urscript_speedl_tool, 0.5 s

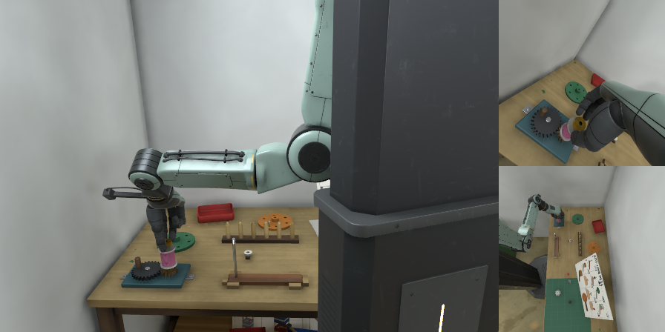R -238 447 846, -1 100 0, 2 0 100, 34, tips 20 30 149, 31 83 150, 8 83 150, -13 48 80. Base. Camera 1321, -1 29 96, 100 5 0

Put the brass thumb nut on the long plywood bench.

speedl(in_tool([0.003, 0.002, 0.001, -0.01, 0.00, 1.71]), a=5)
rq_move(179)
set_thumb([0.000, 0.000, 0.000])
set_index([0.000, 0.000, 0.000])
set_middle([0.000, 0.000, 0.000])
set_ring([0.000, 0.000, 0.000])
set_base([0.000, 0.000, 0.000])
